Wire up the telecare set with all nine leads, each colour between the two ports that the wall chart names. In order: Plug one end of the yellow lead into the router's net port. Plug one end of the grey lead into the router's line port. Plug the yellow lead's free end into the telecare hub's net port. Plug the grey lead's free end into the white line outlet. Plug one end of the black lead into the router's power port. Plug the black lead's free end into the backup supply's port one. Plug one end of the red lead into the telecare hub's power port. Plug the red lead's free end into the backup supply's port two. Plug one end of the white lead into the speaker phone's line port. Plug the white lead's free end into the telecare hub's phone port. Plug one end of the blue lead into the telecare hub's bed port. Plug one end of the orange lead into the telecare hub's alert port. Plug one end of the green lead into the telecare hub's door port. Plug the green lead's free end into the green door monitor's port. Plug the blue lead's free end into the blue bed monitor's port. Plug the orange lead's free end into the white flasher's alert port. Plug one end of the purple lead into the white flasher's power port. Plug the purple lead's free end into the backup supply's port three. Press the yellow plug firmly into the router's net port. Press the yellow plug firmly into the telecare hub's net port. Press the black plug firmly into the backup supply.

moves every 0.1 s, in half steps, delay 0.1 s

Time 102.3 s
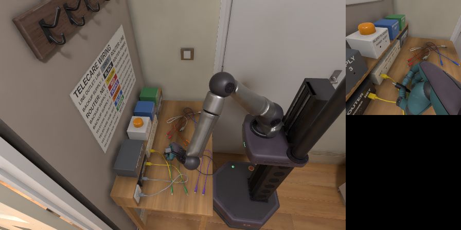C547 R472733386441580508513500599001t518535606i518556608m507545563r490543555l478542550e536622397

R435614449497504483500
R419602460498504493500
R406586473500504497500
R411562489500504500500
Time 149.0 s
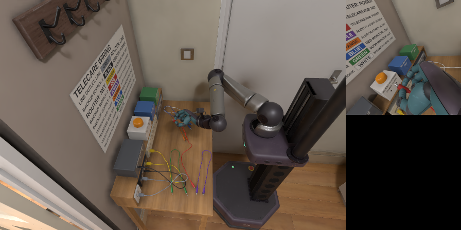C547 R485695413413549491490500599001t518535607i519556608m507545563r490543555l478542551e547673476

R461630518502526446500e457520461
R455626515500526450500e455536460
R447622515498526456500
R438620515498518465500
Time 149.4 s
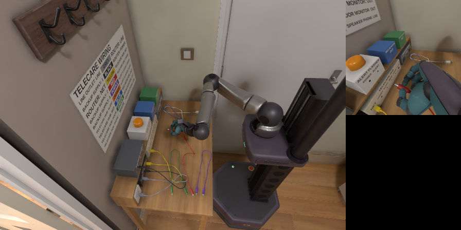C547 R478718417431572504505500600001t518535607i519556608m507545563r490543555l478542551e540676471

R434618517498508470500
R431616514498500479500e480550472
R431616514497498486500
R428614514498496493500
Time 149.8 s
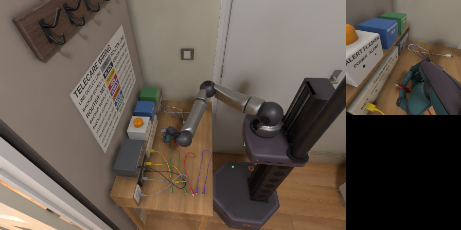C547 R467739419445583507511500599001t518535607i519556608m507545563r490543555l478542551e535684465

R425608514
R432588513500496500500e485538472
R444564510e487534473
R463536506
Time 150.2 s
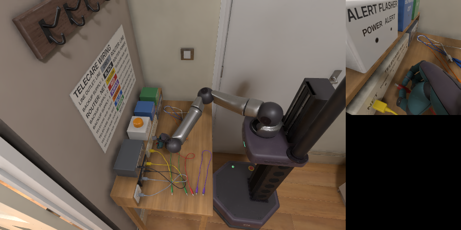C547 R455757421447584505510500600001t518535607i519556608m507545563r490543555l478542551e532692460

hold
R496504501t501512493
Rt501508496i502491495
Rt500506497i501494496
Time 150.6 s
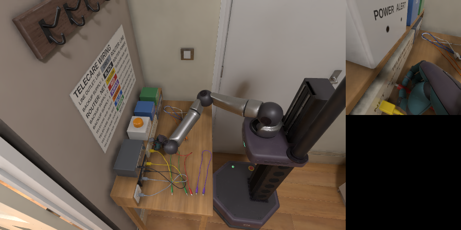C547 R451760422446584505509500600001t518535607i519556608m507545563r490543555l478542551e531694457

hold
hold
hold
hold
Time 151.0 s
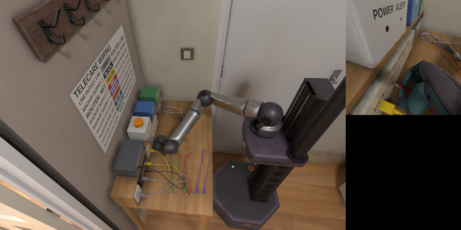C547 R451760422446584505509500600001t518535607i518556608m507545563r490543555l478542551e531695458

hold
hold
hold
hold
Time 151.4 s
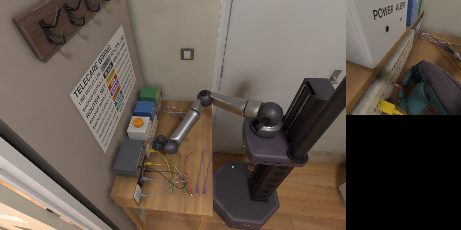C547 R451760422446584505509500600001t517535607i518556608m507545563r490543555l478542551e531695458

hold
R501494499
R500490497
R497490497
R494494500
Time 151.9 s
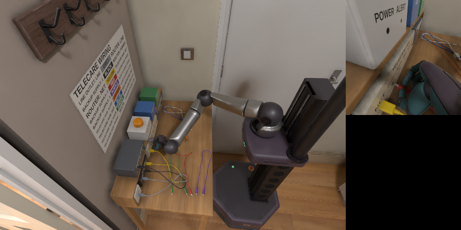C547 R451759422446584505509500600001t517535607i518556608m507545563r490543555l478542551e531694457

R493498502
R493498502
R494496500
R497492500
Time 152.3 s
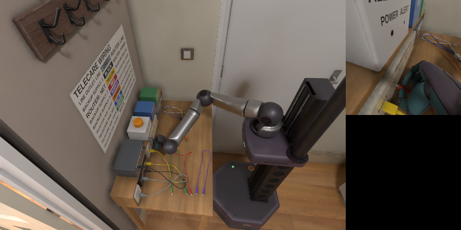C547 R450759422446584505509500600001t517535607i518557608m507545563r490543555l478542551e530694457

R497490500t502507497i502492495
R497490500t502508496i502491494
R497490500t502509495i502489493
Rt502510495i502488493
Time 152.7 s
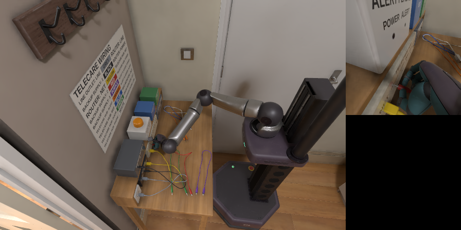C547 R449758422446584505509500600001t517535607i519557608m507545563r490543555l478542551e530693457

Rt503512494i503487492
R499496499
Ri503487491
hold
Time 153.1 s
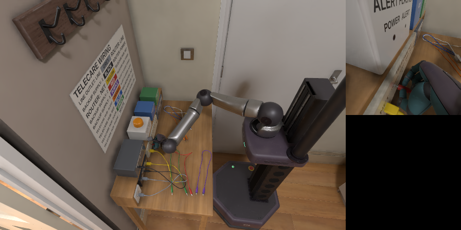C547 R449758422446584505509500600001t516535607i518557608m507545563r490543555l478542551e530693457

R496496499t504518490i504483488r500500501
R493496499t504519489i504482487
R487494499t504519488i504481486
R484494499
R483492497500500500500
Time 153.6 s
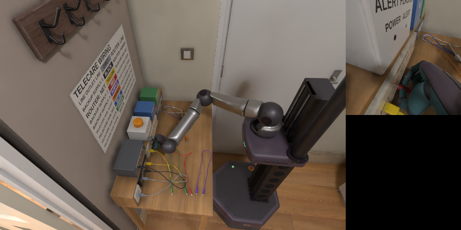C547 R449758422447584505509500600001t516535607i519557608m507545563r490543556l478542551e530693456

R482494499
R482494499
hold
hold
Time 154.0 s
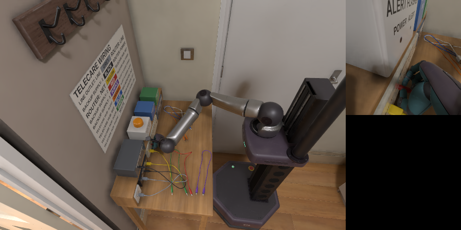C547 R447757422447585505509500600001t516535607i519557608m507545563r490543556l478542551e529692455

hold
R497496497
R501496496t504515492i503484490
Rt502505498i501494497
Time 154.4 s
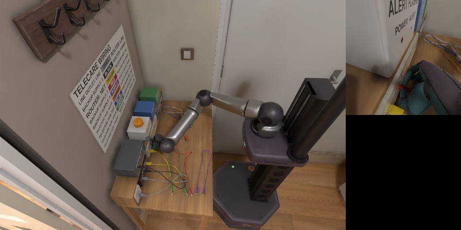C547 R447757422447585505509500600001t516536607i519557608m507545563r490543556l478542551e529692455

Rt500499500i500501500
Rt500496501i500503500
Rt500494501i500505500
R501498499t501491500i499507499m500499505r500498503l500498504
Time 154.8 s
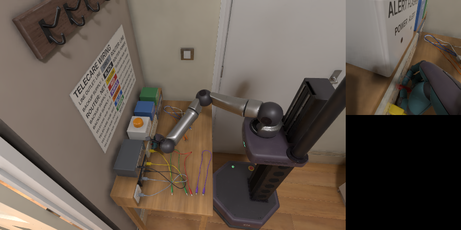C547 R447757422447584505509500600001t515536607i519558609m507545563r490543556l478542551e529692456

Rt502491500i499505499m500498507r500499503l500499503
Rt503491500i499502499m500498507r500498506l501498505
R501496493t504492501m500500506l500500503
R507484493t504492501m500500504r500500502l500500503e500502500
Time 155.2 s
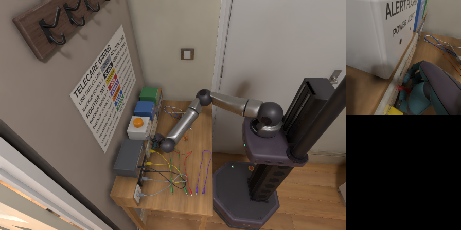C547 R447757422447584505509500600007t515531605i518564608m507543569r490542560l478540554e529692456

R518466490m500500503r500500502l500500502
R545428482500490500500t503492502r500500502
R569392480500476500500t500500501l501500501e532440553
R580360474500460500500t499505500r500500502l501500501
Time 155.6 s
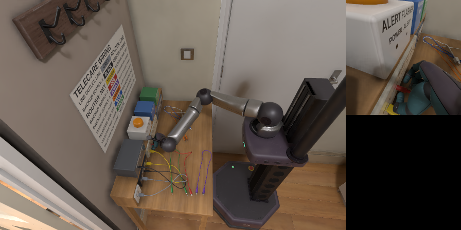C547 R450752420446584504507500600014t519524606i518564608m507543574r490541564l478540558e530690458

R580352469500450500500t498506499
R580372458500434500500r500499501e569422572
R584408445500420500500t499502500l500499501e582446576
R587464436501406501500e592476578
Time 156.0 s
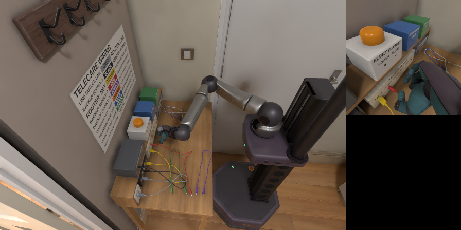C547 R463729415447584489481500598009t518529606i518564608m507543574r490541566l479540559e539676469

R585508429501400501500e595498575
R582516426500396500500e597496566
R578498422497394500500e597486558
R575476419497394500500e589468546
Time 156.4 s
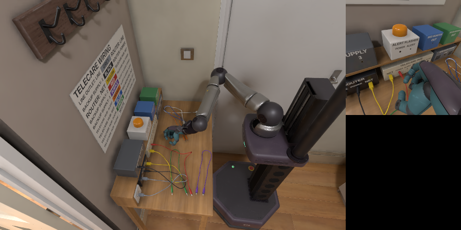C547 R477727403460585464432500574008t517530607i518564608m507543574r490540566l479539560e554673481

R571468415499394501500
R565476413499394501500
R555492414497400500500
R541512426496424501500
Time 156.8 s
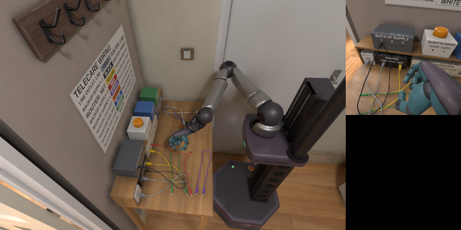C547 R489723388489585448402500522008t517530607i518564608m507543574r490540566l479539560e566666487

R527528443496454501500
R515526464496478501500
hold
hold
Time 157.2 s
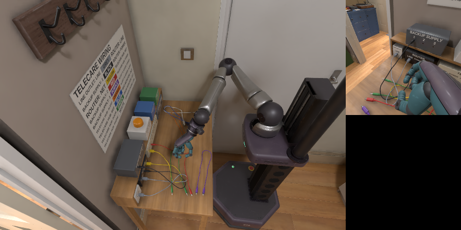C547 R495727377507584446401500487008t517530607i518564608m507543574r490540566l479539560e563662485

R503500500
hold
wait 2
R506500497501498499500
R511504491501494499500
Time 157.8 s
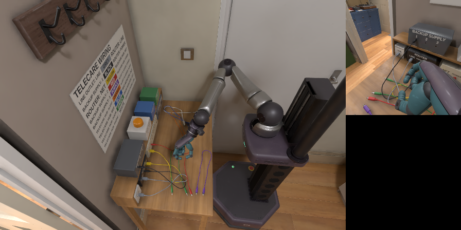C547 R496727377508584446401500486008t517530607i518564608m507543574r490540566l479539560e562662485

R517506486501490496500e490496493
R524508478500486494500
R529510473500482492500
R536510468498480490500
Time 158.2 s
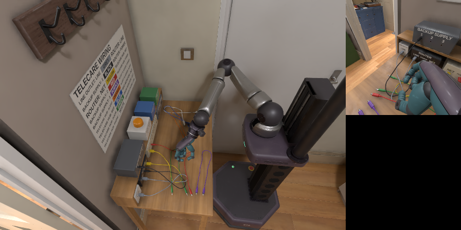C547 R499728375513584447402503480008t517530607i518564608m507543574r490540566l479539560e561662484

R542512462498476490500e474478478
R546510461497474489500e474474478
R549508455496472490500e471470475
R547504454493472490500e470470471
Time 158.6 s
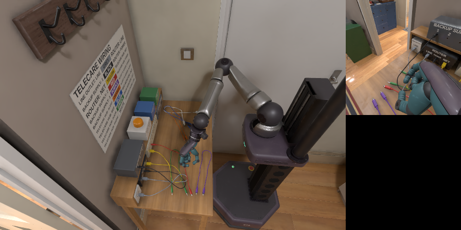C547 R506730368525582449406508467008t517530607i518564608m507543574r490540566l479539560e557658481

R546502452491474492500e468468467
R543500453491476492500e465466461
R537496453491478495500e467466462
R530496454489480497500e465468455
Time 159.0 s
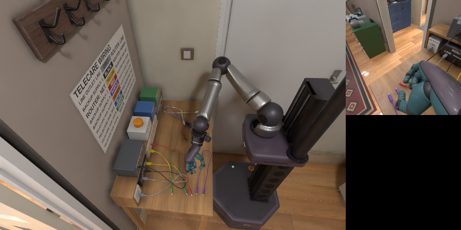C547 R514731360537578450413511453008t517530607i518564608m507543574r490540566l479539560e552653475

R522494454489484500500e468466458
R513496457492488503500e468466452
R505496460494492506500e471464452
R495498465495496509500e472464448
